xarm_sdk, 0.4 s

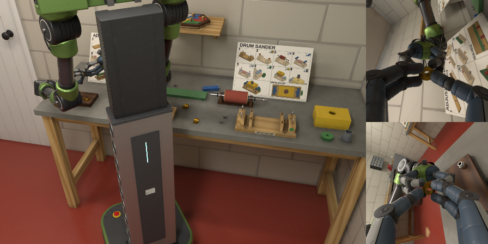R 512 118 182, 7 91 -40, 49 -38 -79, 12, tips 0 -15 145, 12 15 147, -12 13 146. L 515 131 172, -2 -94 34, 49 -31 -81, 10, tips 0 14 129, 12 -13 130, -12 -14 130. Base. Camera -1283 289 1102, 74 -31 -59, -39 -92 -1
right.set_servo_cartesian([512.1, 118.4, 181.8, -117.2, -28.0, 9.4])
right.set_gripper_position(78)
right.move_thumb(0.0, -14.6, 145.5)
right.move_index(11.5, 15.1, 146.9)
right.move_middle(-11.5, 13.1, 146.4)
left.set_servo_cartesian([515.2, 131.2, 171.7, -67.3, 28.0, -170.0])
left.set_gripper_position(68)
left.move_thumb(0.0, 13.8, 128.6)
left.move_index(11.5, -13.0, 130.3)
left.move_middle(-11.5, -13.8, 130.1)
base.move(0.0, 0.0, 0.0)

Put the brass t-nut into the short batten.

right.set_servo_cartesian([511.1, 108.9, 184.7, -117.2, -28.0, 9.4])
right.move_thumb(0.0, -14.2, 145.5)
right.move_index(11.5, 13.8, 146.9)
right.move_middle(-11.5, 13.8, 146.4)
left.set_gripper_position(53)
left.move_thumb(0.0, 13.2, 127.9)
left.move_index(11.5, -11.4, 129.4)
left.move_middle(-11.5, -12.8, 129.6)
base.move(-0.1, 0.0, 0.0)
